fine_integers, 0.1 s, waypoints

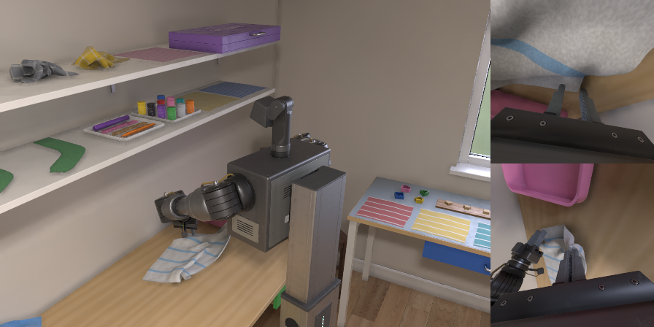R 438 -202 131, 43 32 -85, -68 -50 -53, 2. L 632 -82 20, 28 -42 -86, 84 54 0, 28. Base. Camera -797 1137 1152, 61 -69 -38, -75 -67 2
43797,-20239,13147,-23377,11815,-3359,222,63154,-8236,1989,12702,23309,-3398,2836,0,0,0

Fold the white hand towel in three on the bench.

43806,-20221,13158,-23310,11965,-3421,46,63287,-8385,1589,12802,23302,-3459,2835,16,0,-13
